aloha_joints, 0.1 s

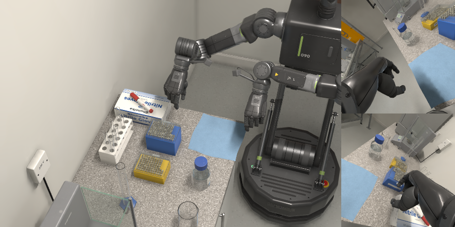R joints 12 54 28 116 56 -99 12, 396 -475 152, 3 3 -100, 99 -13 3, 25, tips 15 19 124, 15 75 125, 6 44 74, -10 40 66, -21 39 60. L joints 98 -13 -94 89 59 -92 101, 402 -191 122, 2 0 -100, -100 3 -2, 25, tips 15 -19 124, 15 -75 125, 6 -43 74, -10 -40 66, -21 -39 60. Torso joints 300. Camera 1657 -26 1650, -61 -24 -76, -32 95 -4
[1.709, -0.230, -1.638, 1.545, 1.021, -1.605, 1.760, 0.26, 0.015, -0.019, 0.124, 0.015, -0.075, 0.125, 0.006, -0.043, 0.074, -0.010, -0.040, 0.066, -0.021, -0.039, 0.060, 0.210, 0.942, 0.492, 2.021, 0.983, -1.724, 0.217, 0.26, 0.015, 0.019, 0.124, 0.015, 0.075, 0.125, 0.006, 0.044, 0.074, -0.010, 0.040, 0.066, -0.021, 0.039, 0.060, 0.300]

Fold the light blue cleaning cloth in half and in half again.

[1.556, -0.300, -1.635, 1.433, 0.869, -1.608, 1.718, 0.26, 0.014, -0.019, 0.124, 0.016, -0.075, 0.126, 0.006, -0.043, 0.075, -0.010, -0.040, 0.065, -0.021, -0.039, 0.060, 0.222, 0.931, 0.430, 2.071, 0.983, -1.718, 0.228, 0.26, 0.015, 0.019, 0.124, 0.015, 0.075, 0.125, 0.006, 0.044, 0.074, -0.010, 0.040, 0.066, -0.021, 0.039, 0.060, 0.300]
